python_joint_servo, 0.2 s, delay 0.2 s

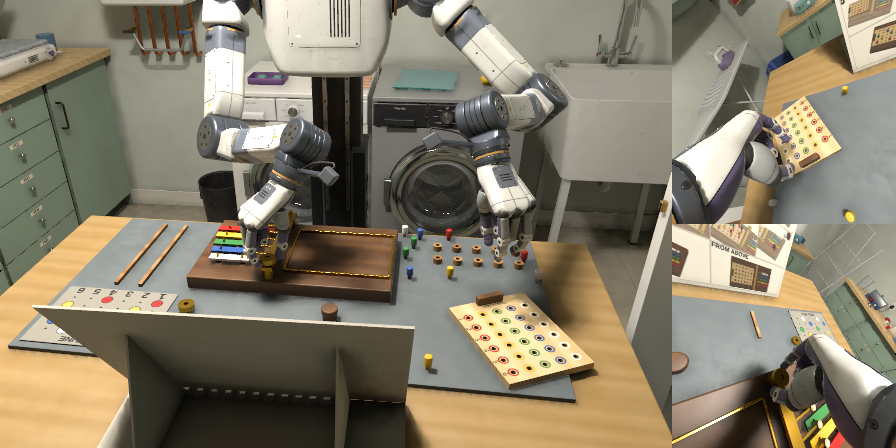R joints 29 1 -45 88 -16 -107 84, 545 -59 934, 0 0 -100, 67 -74 -1, 18, tips 15 24 125, 15 69 126, 7 44 71, -10 41 64, -21 41 57. L joints 24 46 -28 106 22 -81 54, 561 342 988, 0 0 -100, -91 -41 1, 12, tips 11 -26 124, 21 -72 125, 6 -34 78, -12 -67 121, -18 -33 68. Torso joints 840. Base. Camera 1418 181 1490, -87 -11 -48, -12 99 -2
right.servo_j([0.514, 0.018, -0.783, 1.531, -0.286, -1.873, 1.457])
right.gripper.move(0.018)
right.move_thumb(0.015, 0.024, 0.125)
right.move_index(0.015, 0.069, 0.126)
right.move_middle(0.007, 0.044, 0.071)
right.move_ring(-0.010, 0.041, 0.064)
right.move_little(-0.021, 0.041, 0.057)
left.servo_j([0.411, 0.804, -0.483, 1.849, 0.388, -1.417, 0.949])
left.gripper.move(0.012)
left.move_thumb(0.011, -0.026, 0.124)
left.move_index(0.021, -0.072, 0.125)
left.move_middle(0.006, -0.034, 0.078)
left.move_ring(-0.012, -0.067, 0.121)
left.move_little(-0.018, -0.033, 0.068)
torso.move(0.840)
base.move(0.000, 0.000, 0.000)

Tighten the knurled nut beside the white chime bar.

right.gripper.move(0.009)
right.move_thumb(-0.004, 0.031, 0.124)
right.move_index(0.033, 0.062, 0.125)
left.move_ring(-0.012, -0.066, 0.121)
